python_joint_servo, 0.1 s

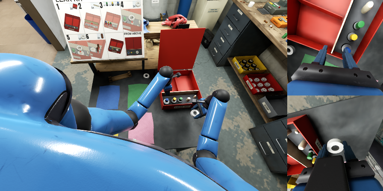R joints -3 15 94 12 -114 68, 498 -152 89, -11 18 -98, -87 -49 0, 51. L joints -14 18 93 3 -100 146, 565 83 113, 18 -10 -98, -75 -66 -7, 50. Torso joints 716. Base. Head 26 60. Camera 90 29 825, 45 22 -87, 44 -90 0
right.servo_j([-0.052, 0.263, 1.638, 0.205, -1.992, 1.181])
right.gripper.move(0.051)
left.servo_j([-0.245, 0.322, 1.631, 0.052, -1.753, 2.540])
left.gripper.move(0.050)
torso.move(0.716)
base.move(0.000, 0.000, 0.000)
head.move(0.451, 1.049)

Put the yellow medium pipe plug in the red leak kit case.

right.servo_j([-0.076, 0.330, 1.567, 0.207, -1.983, 1.205])
right.gripper.move(0.040)
left.servo_j([-0.152, 0.266, 1.700, 0.083, -1.685, 2.547])
left.gripper.move(0.054)
head.move(0.449, 1.050)
